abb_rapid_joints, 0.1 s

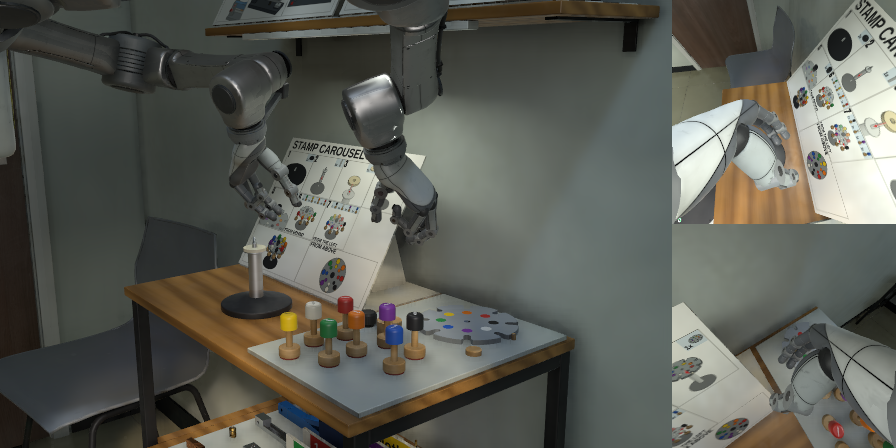R joints 84 52 -103 85 -106 41 -51, 696 -157 966, 13 61 -78, 57 -69 -45, 49, tips 13 18 134, 25 84 135, 7 84 135, -11 43 72. L joints 70 30 -71 96 -127 100 8, 599 32 983, 50 -33 -80, 13 -89 44, 49, tips 13 -18 134, 26 -84 136, 6 -84 135, -11 -43 72. Torso joints 826. Base. Camera -110 -1051 1238, 59 78 -22, 79 -61 -1
T_ROB_R: MoveAbsJ [84.0,52.4,-102.6,85.5,-106.3,41.3,-51.2], vmax, fine, tool0;
T_ROB_R: g_MoveTo 49.4;
T_ROB_R: Set_thumb [13.3,18.0,133.8];
T_ROB_R: Set_index [25.4,83.6,135.4];
T_ROB_R: Set_middle [6.6,83.8,135.1];
T_ROB_R: Set_ring [-10.5,43.3,71.5];
T_ROB_L: MoveAbsJ [70.0,30.4,-70.9,96.4,-127.3,100.3,8.3], vmax, fine, tool0;
T_ROB_L: g_MoveTo 49.3;
T_ROB_L: Set_thumb [13.2,-18.2,134.3];
T_ROB_L: Set_index [25.6,-83.9,135.6];
T_ROB_L: Set_middle [6.4,-83.6,135.2];
T_ROB_L: Set_ring [-10.8,-43.4,71.7];
Set_torso [826.2];
Set_base [0.0,0.0,0.0];

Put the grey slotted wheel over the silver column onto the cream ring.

T_ROB_R: MoveAbsJ [83.9,52.3,-102.6,85.4,-106.3,41.2,-51.2], vmax, fine, tool0;
T_ROB_R: Set_thumb [12.9,18.1,133.8];
T_ROB_R: Set_index [25.3,84.0,135.1];
T_ROB_R: Set_middle [6.6,84.5,135.8];
T_ROB_R: Set_ring [-10.5,43.2,71.6];
T_ROB_L: MoveAbsJ [71.0,24.4,-71.5,88.5,-129.5,99.4,9.6], vmax, fine, tool0;
T_ROB_L: Set_thumb [13.2,-18.5,134.1];
T_ROB_L: Set_index [26.1,-83.8,135.3];
T_ROB_L: Set_middle [6.3,-83.5,135.3];
T_ROB_L: Set_ring [-10.9,-43.8,71.5];
Set_torso [827.4];
